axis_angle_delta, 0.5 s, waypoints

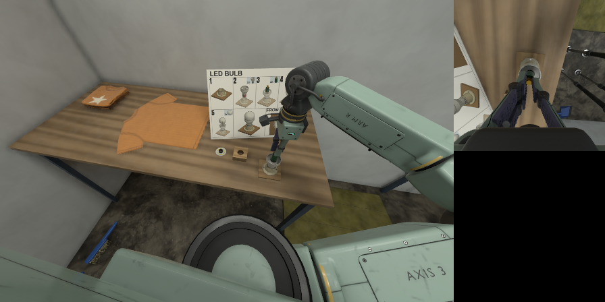R 597 -79 132, 0 0 -100, -99 -13 0, 9. Base. Camera 230 17 541, 61 14 -78, 23 -97 0

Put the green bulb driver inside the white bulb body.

position: -0.1 -0.2 -1.7; rotation: 0.55 -0.18 -0.82 0.7; gripper: 0.7
